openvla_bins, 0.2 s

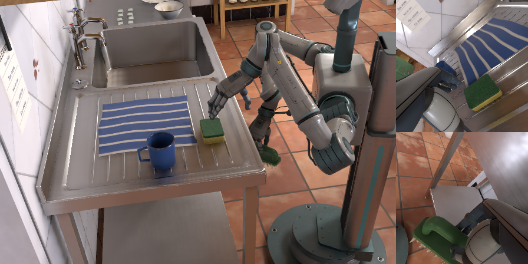R 253 63 1734, 15 72 68, -65 59 -48, 21, tips 15 25 122, 24 60 122, 6 61 123, -8 28 65, -17 31 56. L 93 -69 1315, 5 81 59, 98 -16 13, 93, tips 15 10 122, 21 -103 119, 4 -105 123, -13 -106 119, -28 -102 98. Camera 1720, -5 -81 -59

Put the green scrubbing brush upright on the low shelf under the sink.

126 130 133 126 126 128 16 128 128 128 128 128 128 128 128 128 128 128 128 128 128 128 128 128 128 128 128 128 255 128 128 128 128 128 128 128 128 128 128 128 128 128 128 128
